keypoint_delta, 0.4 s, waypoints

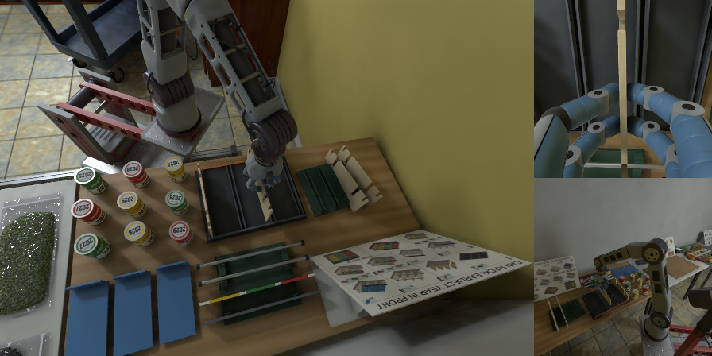R 57 638 317, -1 100 3, 95 0 30, 0, tips 19 -7 145, 18 8 145, -18 8 145, -18 -7 145. Base. Camera 1561, 11 88 46, 99 -12 0

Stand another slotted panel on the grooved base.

R436516489497500502497500501t500524485i500466477m500465476r500535476 B500500500
